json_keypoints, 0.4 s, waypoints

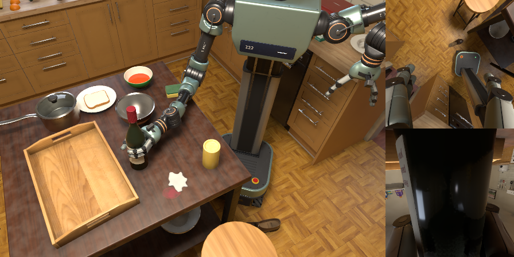R 664 -419 125, 91 -42 0, 42 91 0, 24, tips 0 -25 144, 12 16 144, -12 14 144. L 316 325 297, 0 0 -100, 0 -100 0, 126, tips 0 75 145, 12 -74 147, -12 -74 147. Camera 1201 0 974, -63 -19 -75, -29 96 0
{"right": {"points": [555.7, -368.1, 124.8, 655.1, -438.7, 124.9, 673.6, -399.3, 125.0], "thumb": [0.0, -25.4, 143.5], "index": [11.5, 15.9, 144.0], "middle": [-11.5, 14.4, 143.5]}, "left": {"points": [316.1, 324.6, 417.3, 315.7, 251.7, 297.2, 315.6, 397.8, 297.4], "thumb": [0.0, 75.1, 145.4], "index": [11.5, -74.1, 146.5], "middle": [-11.5, -74.1, 146.5]}}

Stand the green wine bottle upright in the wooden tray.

{"right": {"points": [554.9, -367.5, 139.9, 657.5, -431.4, 139.4, 669.6, -405.6, 139.5], "thumb": [0.0, -6.6, 137.2], "index": [11.5, 3.2, 139.9], "middle": [-11.5, 6.4, 141.5]}, "left": {"points": [314.2, 325.7, 417.2, 314.1, 252.7, 297.2, 314.0, 398.8, 297.2]}}
